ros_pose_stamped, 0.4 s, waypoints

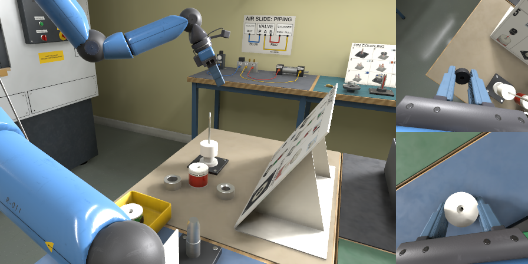R 542 -566 877, 30 -35 -89, -77 -64 0, 54. L 675 305 1078, 47 -3 -88, -7 -100 0, 27. Base. Camera 527 -702 1296, 7 92 -38, 100 -7 1
right_pose: {position: {x: 0.5416, y: -0.5657, z: 0.8772}, orientation: {x: 0.879, y: -0.413, z: 0.215, w: 0.100}}
right_gripper: {position: 0.0536}
left_pose: {position: {x: 0.6750, y: 0.3055, z: 1.0782}, orientation: {x: 0.970, y: -0.034, z: 0.240, w: 0.007}}
left_gripper: {position: 0.0268}
base: {forward: 0.0000, left: 0.0000, turn_left: 0.000}

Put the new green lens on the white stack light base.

right_pose: {position: {x: 0.5424, y: -0.5638, z: 0.8905}, orientation: {x: 0.881, y: -0.409, z: 0.217, w: 0.101}}
right_gripper: {position: 0.0439}
left_pose: {position: {x: 0.6751, y: 0.3055, z: 1.0781}, orientation: {x: 0.970, y: -0.034, z: 0.240, w: 0.007}}
left_gripper: {position: 0.0005}
base: {forward: 0.0001, left: -0.0001, turn_left: 0.000}
